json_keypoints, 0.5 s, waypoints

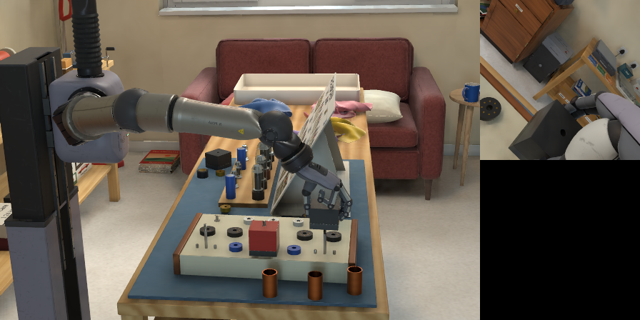R 642 -403 143, -1 6 -100, 100 -5 -2, 50, tips 12 9 105, 19 71 106, 6 71 105, -9 36 46. Base. Camera 667 -1799 718, -13 94 -31, 99 13 -3
{"arm": {"points": [643.9, -410.7, 263.0, 607.6, -401.7, 143.8, 677.2, -405.2, 142.7], "thumb": [12.3, 9.0, 104.8], "index": [19.5, 71.2, 105.5], "middle": [5.8, 71.3, 105.4], "ring": [-9.1, 36.1, 46.5]}, "base": [0.0, 0.0, 0.000]}

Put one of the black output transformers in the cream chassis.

{"arm": {"points": [642.9, -409.4, 259.7, 615.0, -402.0, 140.0, 670.3, -404.8, 139.7], "thumb": [15.5, 46.1, 94.5], "index": [18.0, 51.0, 102.5], "middle": [5.2, 52.7, 100.4], "ring": [-8.6, 35.6, 46.8]}, "base": [0.6, 0.5, 0.000]}
